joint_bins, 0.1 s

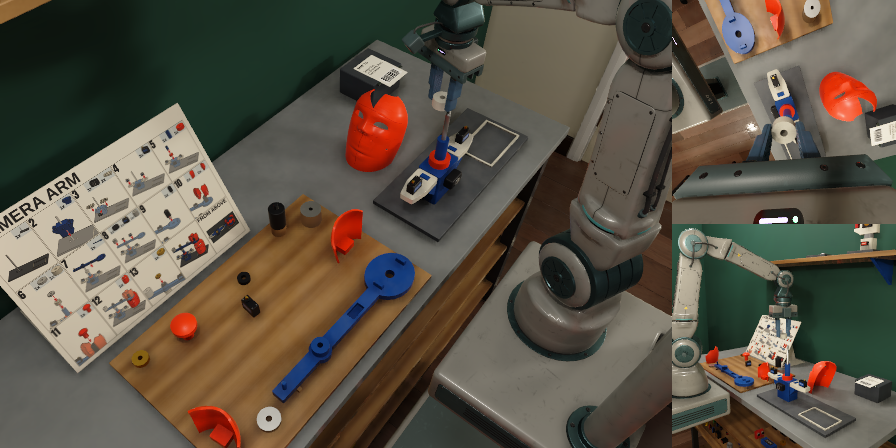R joints 25 2 2 113 0 65 -97, 415 -146 289, 0 1 -100, 97 -26 0, 33. Torso joints 500. Base. Camera 50 613 946, 39 -49 -78, -78 -63 0

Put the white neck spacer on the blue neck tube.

129 128 128 128 128 128 127 0 128 128 128 128
